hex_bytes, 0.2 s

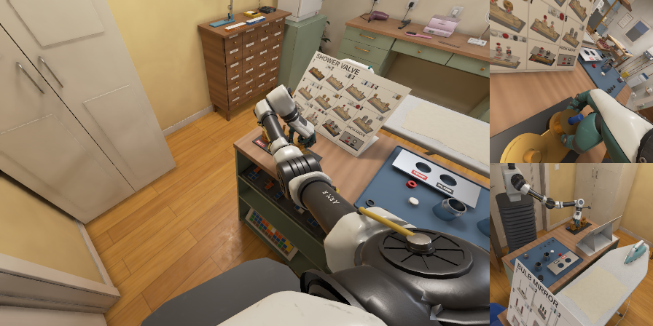R 225 576 583, 0 100 1, 97 0 -24, 43, tips 12 17 124, 24 75 125, 5 75 125, -10 43 56, -22 42 51. Base. Head -25 50. Camera 643, 0 77 63, 100 0 0

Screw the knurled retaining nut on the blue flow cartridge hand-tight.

7F18028017EC7FC9B5B538148027FF800800800800800800800800800800800800800800800800800
